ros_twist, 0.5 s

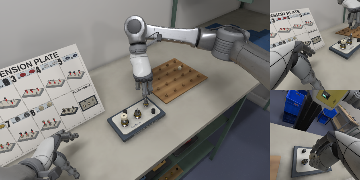R 559 -205 117, 2 -3 -100, -81 58 -3, 15, tips 16 33 134, 26 63 135, 7 66 135, -11 46 62. L 533 127 79, -6 -46 -89, -91 40 -15, 104, tips 9 10 133, 25 -112 135, 6 -113 135, -11 -113 131. Base. Camera 189 160 601, 56 -47 -68, -67 -74 -4

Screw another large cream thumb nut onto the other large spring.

right_twist: {linear: {x: -0.022, y: 0.078, z: 0.001}, angular: {x: -0.02, y: 0.00, z: 0.57}}
right_gripper: {position: 0.000}
right_thumb: {thumb_x: 0.000, thumb_y: 0.000, thumb_z: 0.000}
right_index: {index_x: 0.000, index_y: 0.000, index_z: 0.000}
right_middle: {middle_x: 0.000, middle_y: 0.000, middle_z: 0.000}
right_ring: {ring_x: 0.000, ring_y: 0.000, ring_z: 0.000}
left_twist: {linear: {x: 0.000, y: 0.001, z: 0.000}, angular: {x: 0.00, y: 0.00, z: 0.00}}
left_gripper: {position: 0.104}
left_thumb: {thumb_x: 0.000, thumb_y: 0.000, thumb_z: 0.000}
left_index: {index_x: 0.000, index_y: 0.000, index_z: 0.000}
left_middle: {middle_x: 0.000, middle_y: 0.000, middle_z: 0.000}
left_ring: {ring_x: 0.000, ring_y: 0.000, ring_z: 0.000}
cmd_vel: {linear: {x: 0.000, y: 0.000}, angular: {z: 0.000}}
